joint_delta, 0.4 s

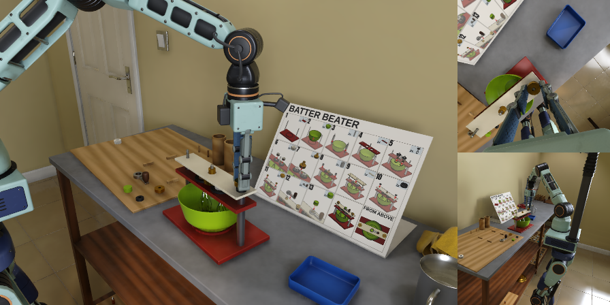R joints 23 44 -33 78 25 66 151, 454 -399 195, 0 0 -100, -51 -86 0, 31. Torso joints 435. Base. Camera -59 -905 559, 63 67 -39, 73 -68 0

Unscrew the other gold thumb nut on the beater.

R574477623497410484040470 B500500500
